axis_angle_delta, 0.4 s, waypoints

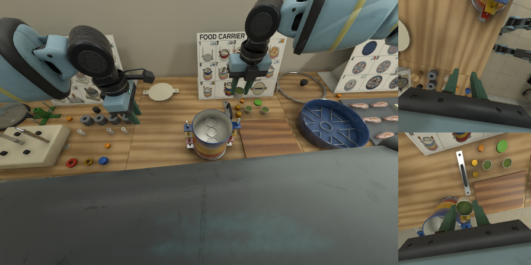R 496 -187 220, 0 0 -100, -4 -100 0, 37. L 432 173 201, 0 -1 -100, -100 0 0, 27. Base. Head -6 60. Camera 147 -7 558, 49 -5 -87, -10 -99 0

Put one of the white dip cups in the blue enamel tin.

right position: -5.1 9.7 -1.0; rotation: 0.96 -0.09 0.28 0.2; gripper: 3.3
left position: 0.0 0.0 0.1; rotation: -0.39 -0.91 0.16 0.1
base: 0.0 0.0 0.0
head: 0.1 -0.1
